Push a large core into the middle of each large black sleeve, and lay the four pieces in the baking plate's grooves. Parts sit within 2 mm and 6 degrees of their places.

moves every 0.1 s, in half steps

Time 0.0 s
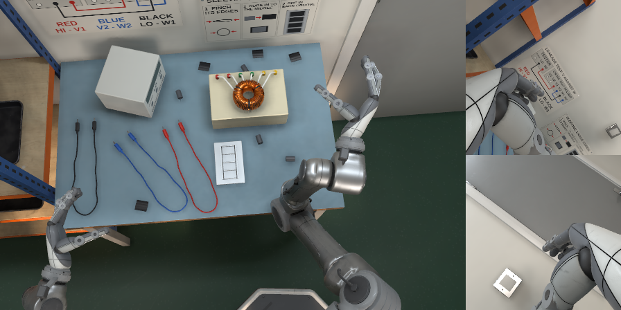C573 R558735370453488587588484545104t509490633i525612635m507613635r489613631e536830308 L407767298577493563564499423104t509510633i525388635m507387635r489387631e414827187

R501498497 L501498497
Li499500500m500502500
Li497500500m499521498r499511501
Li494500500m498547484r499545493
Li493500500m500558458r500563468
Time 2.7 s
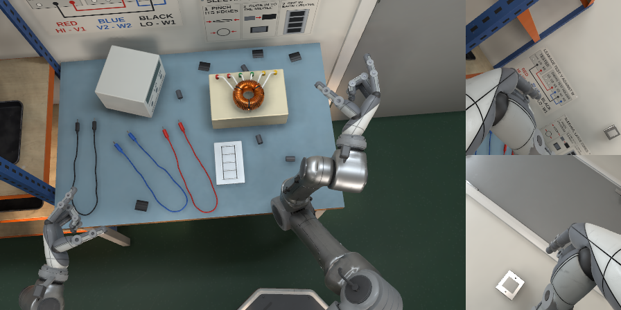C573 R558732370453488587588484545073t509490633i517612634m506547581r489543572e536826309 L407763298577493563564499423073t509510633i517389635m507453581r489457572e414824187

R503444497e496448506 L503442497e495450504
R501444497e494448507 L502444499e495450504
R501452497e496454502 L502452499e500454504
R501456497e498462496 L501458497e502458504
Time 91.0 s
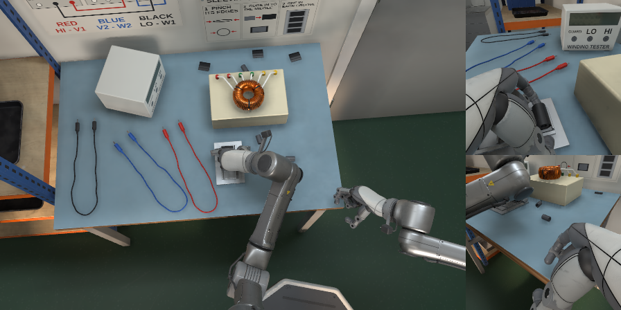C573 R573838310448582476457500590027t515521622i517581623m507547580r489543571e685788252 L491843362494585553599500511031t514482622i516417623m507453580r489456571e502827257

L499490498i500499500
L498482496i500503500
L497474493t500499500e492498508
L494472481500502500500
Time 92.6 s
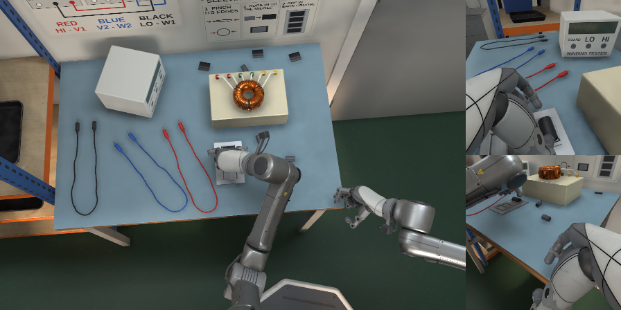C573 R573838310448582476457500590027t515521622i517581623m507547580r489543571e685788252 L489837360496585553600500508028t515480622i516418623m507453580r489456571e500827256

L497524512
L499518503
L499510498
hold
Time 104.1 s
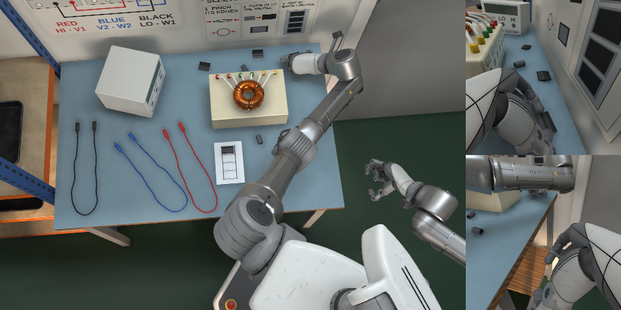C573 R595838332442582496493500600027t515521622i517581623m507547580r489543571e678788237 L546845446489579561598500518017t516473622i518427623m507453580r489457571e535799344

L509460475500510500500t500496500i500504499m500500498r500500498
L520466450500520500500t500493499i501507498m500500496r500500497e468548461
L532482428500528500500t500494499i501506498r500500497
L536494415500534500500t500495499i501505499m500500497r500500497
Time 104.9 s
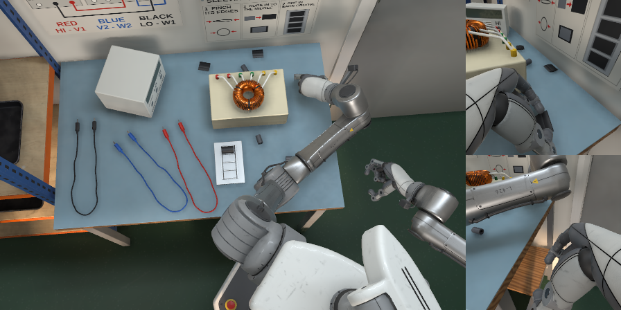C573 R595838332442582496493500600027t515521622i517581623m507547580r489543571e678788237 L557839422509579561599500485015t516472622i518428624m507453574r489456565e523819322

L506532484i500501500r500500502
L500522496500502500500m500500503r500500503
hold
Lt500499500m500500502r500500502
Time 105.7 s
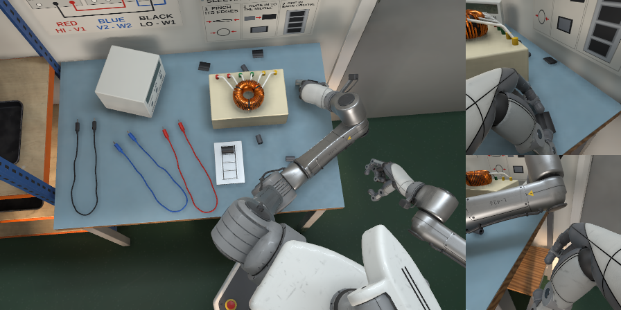C573 R595838332442582496493500600027t515521622i517581623m507547580r489543571e678788237 L559845419512579560598500480016t516472623i517428624m507453577r489456569e522821320

hold
Lt500502500i500498500
Lt500503500i500496500m500500501r500500501
Lt499506500i499493500m500500502r500500502
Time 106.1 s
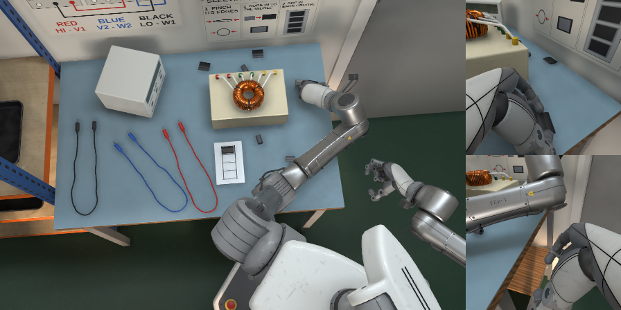C573 R595838332442582496493500600027t515521622i517581623m507547580r489543571e678788237 L559845419512579560598500480019t516474623i517425624m507453577r489456568e522821320

Lt499507499i499493499m500500503r500501503
Lt499504499
Lt500502500m500500502
hold
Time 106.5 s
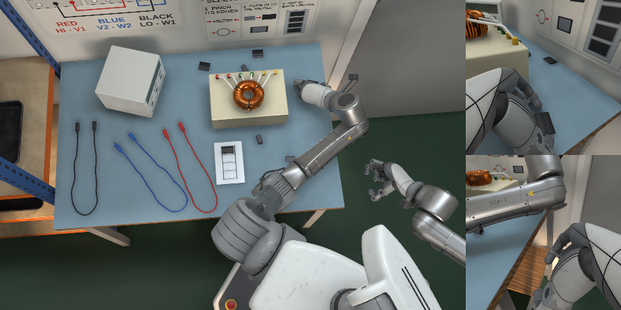C573 R595838332442582496493500600027t515521622i517581623m507547580r489543571e678788237 L559845419512579560598500480028t515480622i517419623m507453580r489457571e522821320

L497494499
L497492499
hold
hold
hold
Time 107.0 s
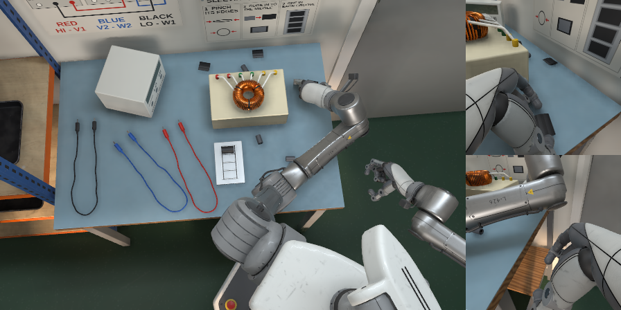C573 R595838332442582496493500600027t515521622i517581623m507547580r489543571e678788237 L559844419512579560598500480028t515480622i517418623m507453580r489457571e522821320

R497494499 L499494498e499492507
R497482499e502480504 L499480498e499480507
R497464499e502464504 L497462499e500464506
R499450498e502454504 L497450499e504454505
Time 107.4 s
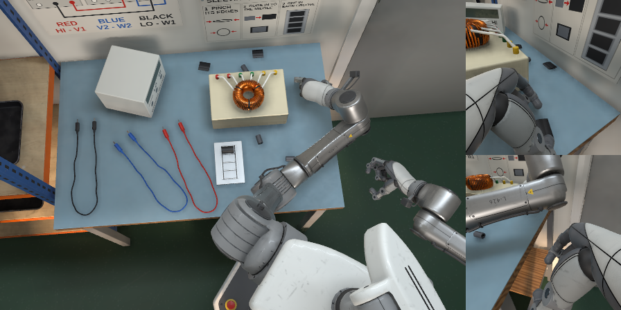C573 R595835332442582496493500600027t515521622i517581623m507547580r489543571e678785237 L559840419512579560598500480028t515480622i517418623m507453580r489457571e521817320

R499444498e502450504 L499446498e504452505
R499448498e502452504 L499448498e504454505
R500458500e500456504 L498458501e503454503
R497476499e497466503 L498474501e501462502
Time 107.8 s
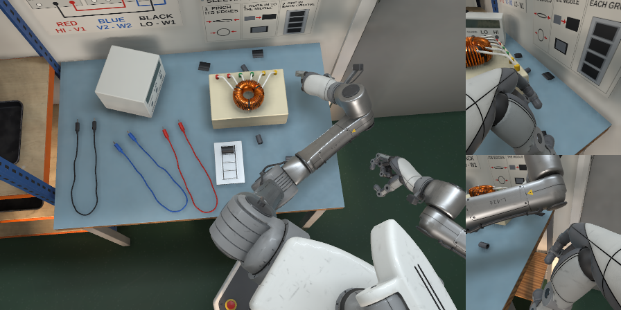C573 R595824332442582497493500600027t515521622i517581623m507547580r489543571e679775237 L559829419512579560598500480028t515480622i517418623m507453580r489457571e521808320

R497492499e497484503
hold
hold
hold
hold
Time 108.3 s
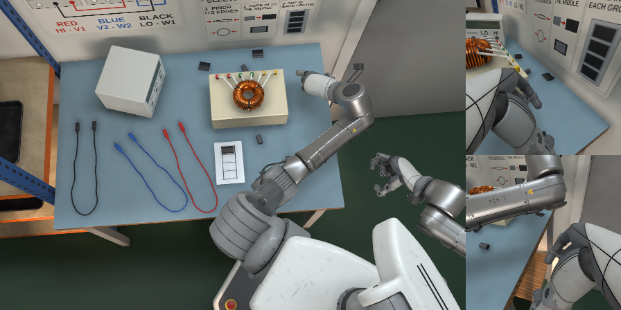C573 R595824332442582496493500600027t515521622i517581623m507547580r489543571e678773237 L559829419512579560598500480028t515480622i517418623m507453580r489457571e521805320

L487494525490500502500
L473490555476500504500
L459490574467500505500
L451496575466500506500
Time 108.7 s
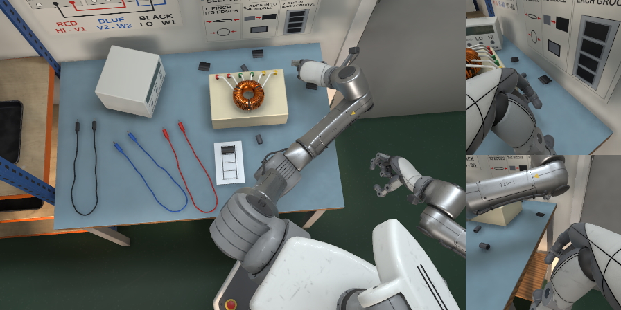C573 R595823332442582497493500600027t515521622i517581623m507547580r489543571e678773237 L556828426511585551598500480028t515480622i516418623m507453580r489457571e523800330

L443500570467500505500
L437502561472498505500
L429506547480496504500
L421510533490494502500
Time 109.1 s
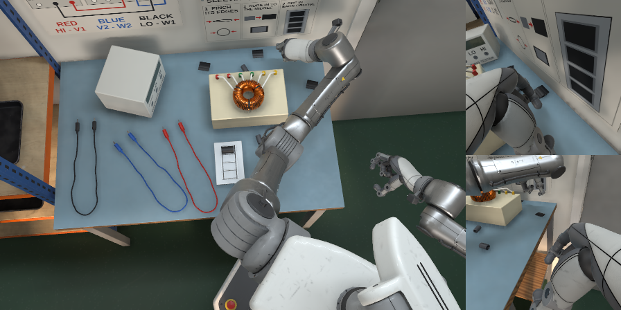C573 R595823332442582496493500600027t515521622i517581623m507547580r489543571e678773237 L542830441506595530598500482028t515480622i516418623m507453580r489457571e523790343

L415512519500490500500
L412514509506488500500e451510503
L414512502513486499500
L419512497515486500500
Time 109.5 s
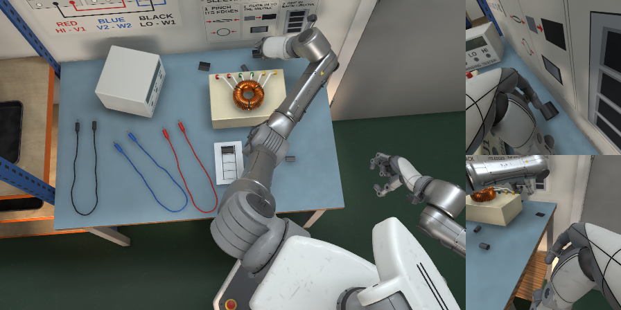C573 R595823332442582496493500600027t515521622i517581623m507547580r489543571e678773237 L524833444504594533599500490028t515480622i516418623m507453580r489457571e514792344

L435510495514488498500
L452508494511492500500
L472504496506496500500
L490500498
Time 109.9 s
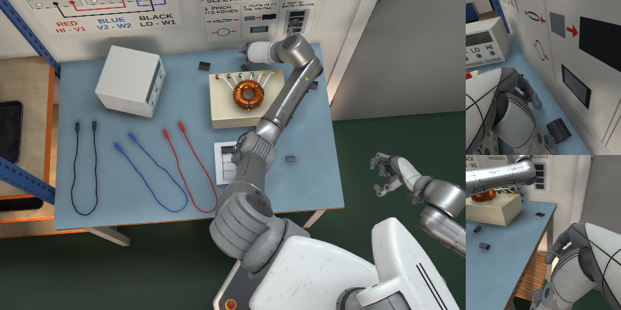C573 R595823332442582496493500600027t515521622i517581623m507547580r489543571e678773237 L514835444502592540600500496028t515480622i516418623m507453580r489457571e507796340

hold
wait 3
L501496497
hold
hold
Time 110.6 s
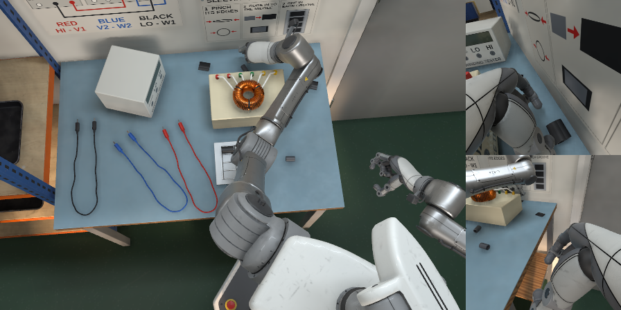C573 R595823332442582496493500600027t515521622i517581623m507547580r489543571e678773237 L514835444502591541600499496028t515480622i516418623m507453580r489457571e507796340

hold
L501512508500498500500
L501526519
L503536523500498500500
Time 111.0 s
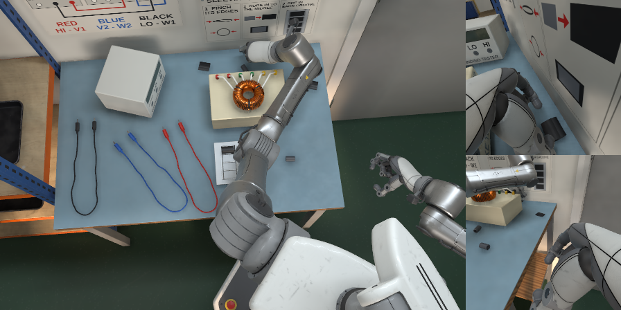C573 R595823332442582496493500600027t515521622i517581623m507547580r489543571e678773237 L514839447502591540600500497028t515480622i516418623m507453580r489457571e509794342

L502538514
L500532506
L498524501
L499510498
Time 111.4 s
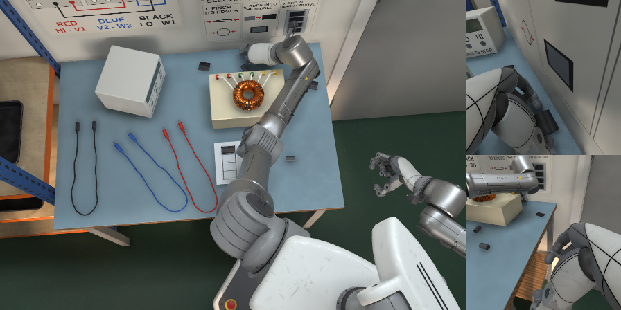C573 R595823332442582496493500600027t515521622i517581623m507547580r489543571e678773237 L514845449501591541600500497028t515480622i516418623m507453580r489457571e511792344

L498502496
L498500496
hold
Lt500498500i500501500
L499498498t501495500i501505500
L499496498
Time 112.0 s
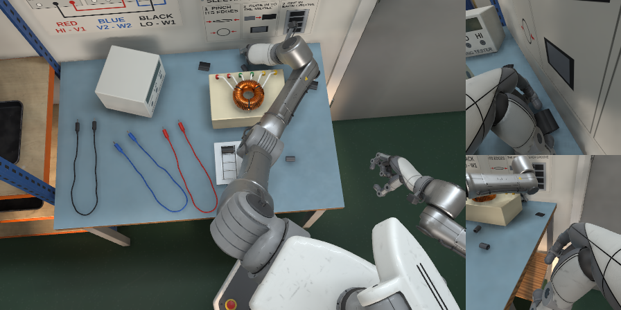C573 R595823332442582496493500600027t515521622i517581623m507547580r489543571e678773237 L514845449502591541600499497026t515479622i517420623m507453580r489457571e511792344

Lt501496500i501505500
Lt500496500i500504500
Lt501496500i500504500
Lt500499500i500501500
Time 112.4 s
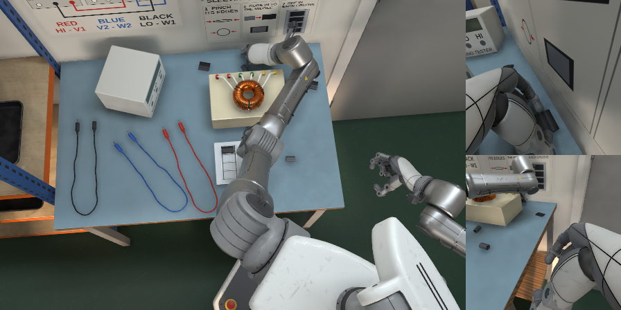C573 R595823332442582496493500600027t515521622i517581623m507547580r489543571e678773237 L514845449502591541600499497017t516473622i517426623m507453580r489457571e511792344

Lt500496499i501504499m500500498r500500499
L501492497t500499500i500500501m500499500r500500501
L504468494501506502500t500497500i500503500m500500499r500500499
L512444488500516500500t500494499i500506498m500500497r500500497
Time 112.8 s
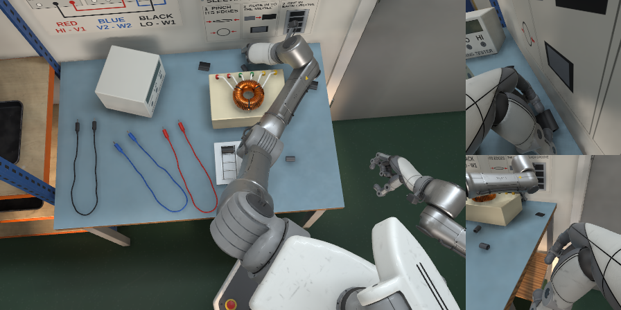C573 R595824332442582496493500600027t515521622i517581623m507547580r489543571e678773237 L515843448502591541600500496015t516471622i518427624m507453579r489457571e511793344

L528440479502532499500t500494499i501507498
L541452474502548499500t500495499i501505498m500500497r500500497e457534464
L548464469502556499500t500496499i500503499m500500497r500500497e450532463
L546470470502558499500t500497499i500502499m500500497r500499497
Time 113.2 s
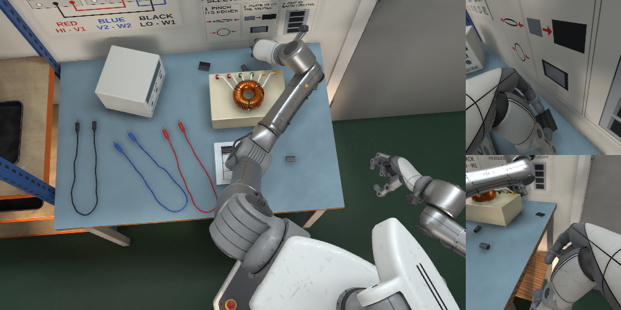C573 R595823332442582496493500600027t515521622i517581623m507547580r489543571e678773237 L523833444514591539594500467014t516471622i518428623m507453575r489457567e502799336

L547476472500560500500t500498500i500501500
L546480474500560500500m500500501r500499501
L546482474500560500500t500499500i500501500m500500502r500500502
L544482475501558497500m500500503r500500503e448502489
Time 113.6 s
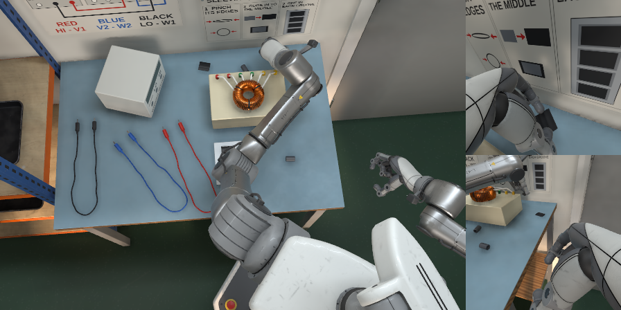C573 R595823332442582496493500600027t515521622i517581623m507547580r489543571e678773237 L533828438528591530572500431014t516471622i518428624m507453575r489456566e493803331

L544484475501560497500
L544484475499560498500m500500502r500500502
L541488474500560500500i500500499
L538490473500560500500m500500502
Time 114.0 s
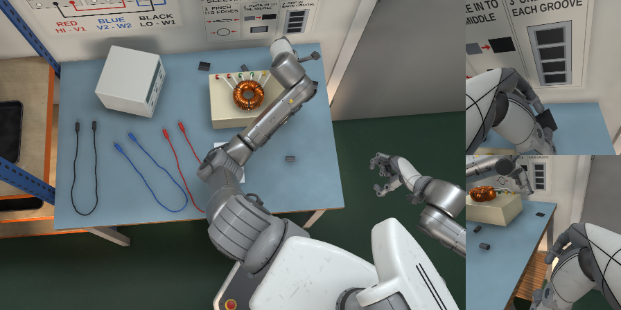C573 R595823332442582496493500600027t515521622i517581623m507547580r489543571e678773237 L543826433538591516538501408014t516471622i518428624m507453577r489456569e483801330

L534494473499560498500r500500501
L532496473499560498500e447470523
L530500474499558498500e449464528
L528504473499560498500
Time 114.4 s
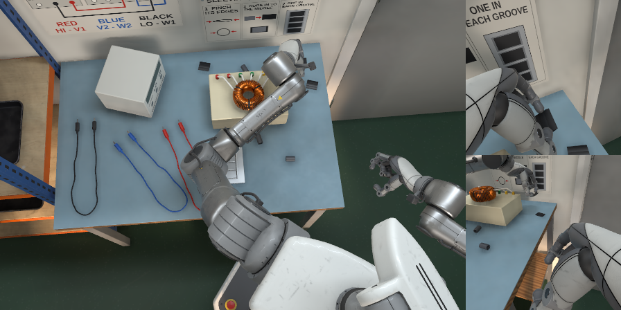C573 R595823332442582496493500600027t515521622i517581623m507547580r489543571e678773237 L550826427541591499497500400014t516471622i518427623m507453579r489456570e472796334

L523506473499560498500
L521508472499558498500
L520512470499558498500
L517516469499560498500
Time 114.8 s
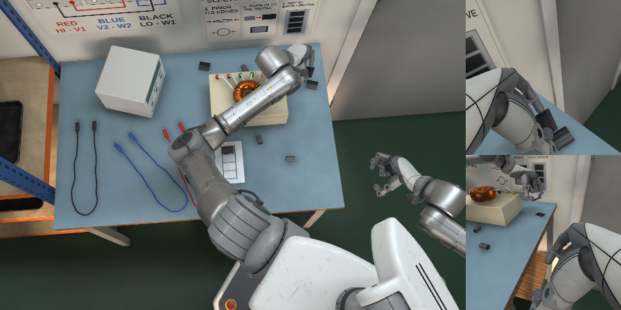C573 R595823332442582496493500600027t515521622i517581623m507547580r489543571e678773237 L555828420537591483457500410014t516471622i518427623m507453579r489456570e465788341

L515518468500560500500
L512520467500558500500
L513520464500558500500
L514518461499558498500
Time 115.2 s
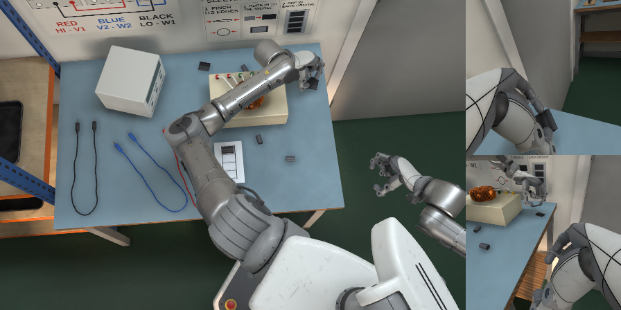C573 R595823332443582496493500600027t515521622i517581623m507547580r489543571e678773237 L557833413526592470424500435014t516471622i518427623m507453579r489456570e464780349

L519518453497560499500
L522520443498556501500
L525524431500546500500
L522530430500532500500
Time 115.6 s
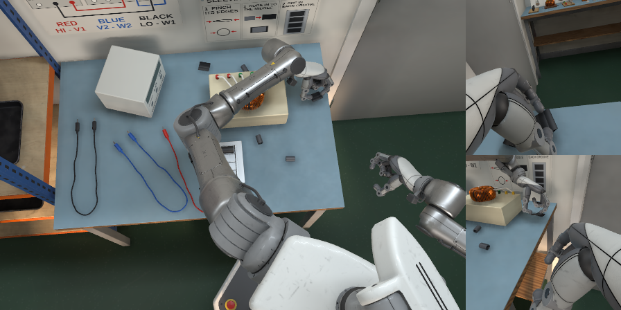C573 R595824332442582496493500600027t515521622i517581623m507547580r489543571e678773237 L561838402513592462405501469014t516471622i518427623m507453579r489456570e470778352

L514536451498518501500
L506534478
L500522496
hold
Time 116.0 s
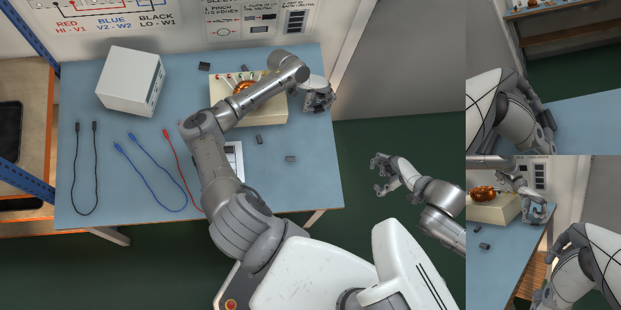C573 R595823332442582496493500600027t515521622i517581623m507547580r489543571e678773237 L563844396510591460403500476014t516471622i518427623m507453579r489456570e473781351

Lr500501501
hold
hold
Lt500502500i500498501m500500501
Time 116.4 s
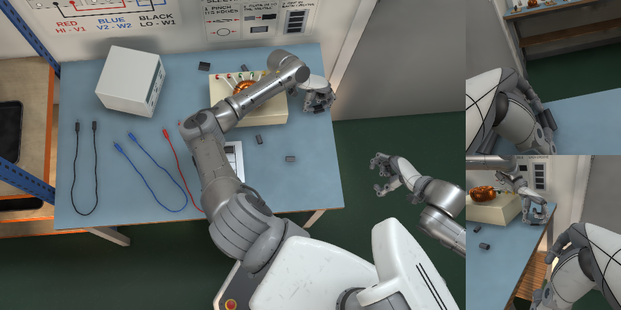C573 R595823332442582496493500600027t515521622i517581623m507547580r489543571e678773237 L563845396510591460403500476014t516471622i518427623m507453579r489457571e473781351

Lt499506500i499494501
Lt499509500i499492500m500500501r500500501
Lt499508500i499493500
hold
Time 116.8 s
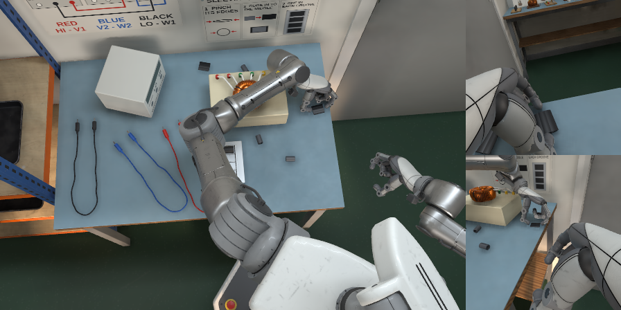C573 R595823332442582496493500600027t515521622i517581623m507547580r489543571e678773237 L562845396510591460403500476026t515479622i517420623m507453580r489457571e473782351

Li500499500
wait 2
L501494497
L499488498
L496462502502502499500
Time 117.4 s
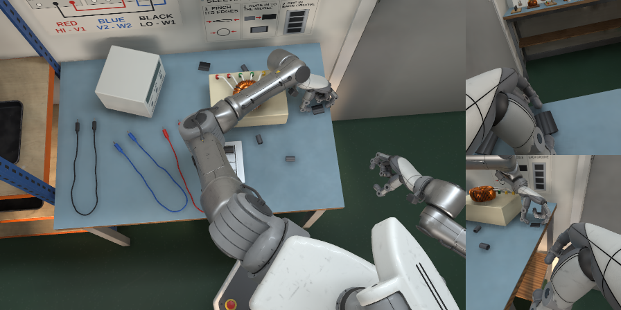C573 R595823332442582496493500600027t515521622i517581623m507547580r489543571e678773237 L563844396510591460403500476028t515480622i517418623m507453580r489457572e473781351

L492434508502506499500
L478414529503514501500
L462408549503522501500
L445412560509526501500
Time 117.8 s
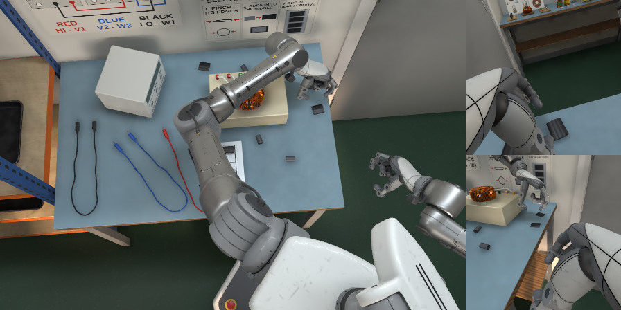C573 R595823332442582496493500600027t515521622i517581623m507547580r489543571e678773237 L558829402506592462401500485028t515480622i517418623m507453580r489457572e470773356

L432420561516524502500
L417434557525518503500
L405448553533512501500
L396468546538508502500
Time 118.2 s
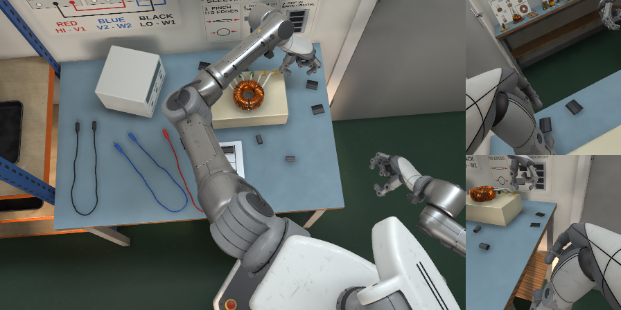C573 R595823332442582496493500600027t515521622i517581623m507547580r489543571e678773237 L542815415501597478400501499028t515480622i517418623m507453580r489457572e463763359

L392482541539506501500
L389498536535504500500
L388510532529502501500
L385522527522502501500
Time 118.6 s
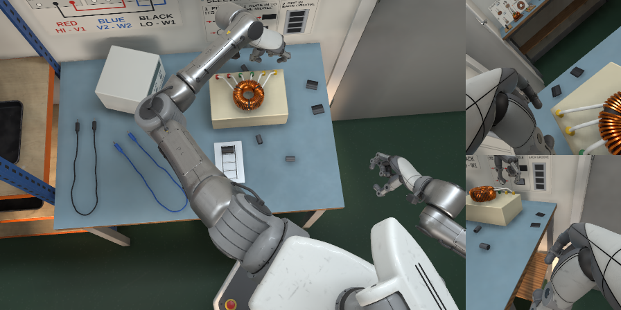C573 R595823332442582496493500600027t515521622i517581623m507547580r489543571e678773237 L519814424501600502400501502028t515480622i517418623m507453580r489457572e448759352

L386530522520502500500
L389538519515500500500
L388540517513500501500e473498477
L387542515513502501500
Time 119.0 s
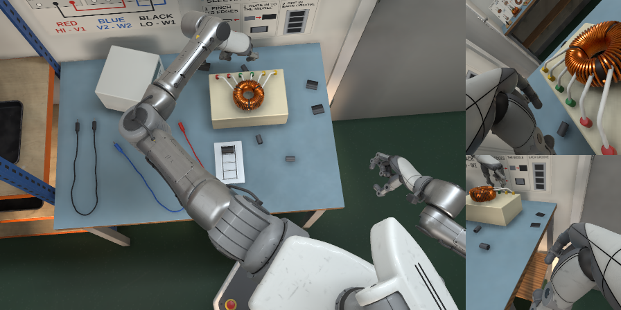C573 R595823332443582496493500600027t515521622i517581623m507547580r489543571e678773237 L498821429501599513400501503028t515480622i517418623m507453580r489457572e439759346

L391542515513502501500
L403542513509502501500
L416536512507504501500
L437528509505504502500
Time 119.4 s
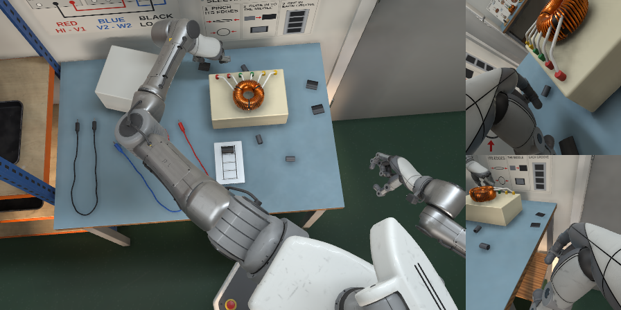C573 R595823332443582496493500600027t515521622i517581623m507547580r489543571e678773237 L476830433502598520400501505028t515480622i517418623m507453580r489457572e438761344

L455520506503504503500
L477510501
hold
hold
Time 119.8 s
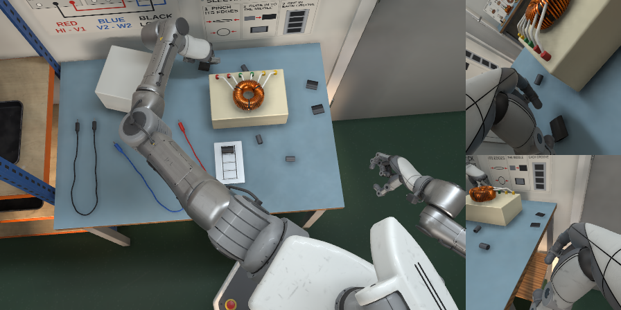C573 R595823332443582496493500600027t515521622i517581623m507547580r489543571e678773237 L468834435502597522400500507028t515480622i517418623m507453580r489457572e440761345

hold
L502514506500502500500
L503530512
L505540513500504500500
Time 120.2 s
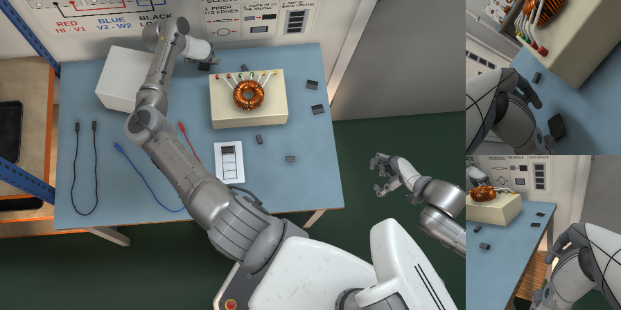C573 R595823332443582496493500600027t515521622i517581623m507547580r489543571e678773237 L468838436502598522400501508028t515480622i517418623m507453580r489457572e444763348

L504540509
L501532502
L500522496
L500510496
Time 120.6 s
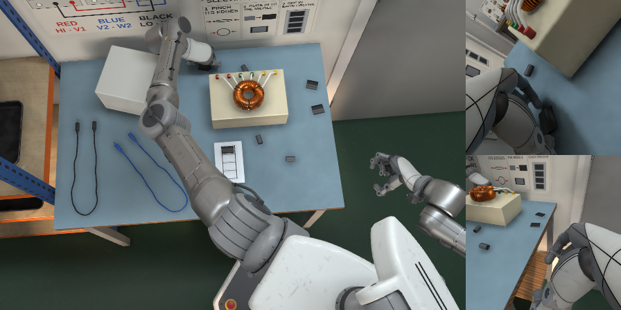C573 R595823332443582496493500600027t515521622i517581623m507547580r489543571e678773237 L468845438503598522400501509028t515480622i517418623m507453580r489457572e451765351

hold
hold
hold
L501498497t500496500i500503500
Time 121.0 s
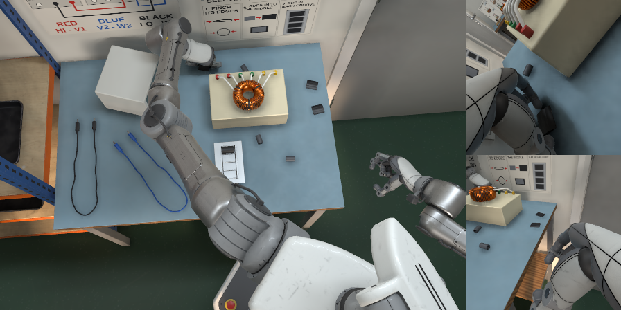C573 R595823332443582496493500600027t515521622i517581623m507547580r489543571e678773237 L468845438502597522400500509028t515481622i517419623m507453580r489457572e452765352

L501496497t501495500i501504501
hold
Lt501496500i501505500
Lt500496500i500505500
